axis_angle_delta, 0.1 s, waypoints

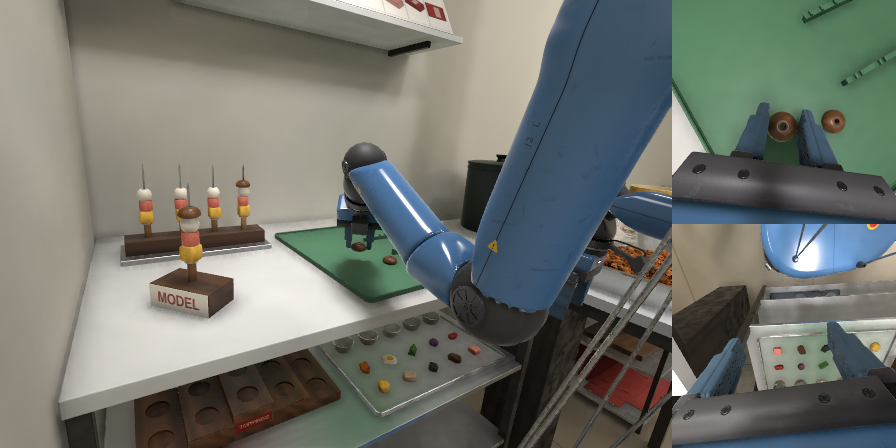R 192 -224 816, 7 0 -100, 0 100 0, 94. L 534 53 896, 41 -40 -82, -70 -72 0, 35. Camera -2 560 1129, 75 -61 -26, -62 -78 6

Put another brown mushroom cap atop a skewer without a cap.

right position: 0.1 0.0 0.0; rotation: 0.06 -0.99 -0.13 0.4
left position: 3.3 3.6 3.8; rotation: 0.00 0.00 1.00 5.5; gripper: 2.9
